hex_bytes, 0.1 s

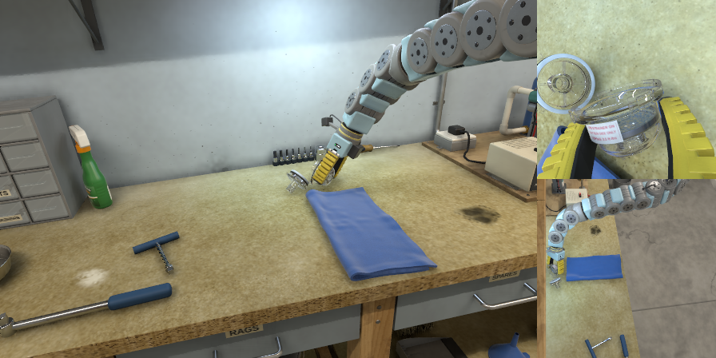R 124 418 856, -45 89 9, 56 20 80, 63. Base. Camera 444, -4 43 90, 100 8 0

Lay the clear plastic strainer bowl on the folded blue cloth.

8058057BB8008008006A9800800800
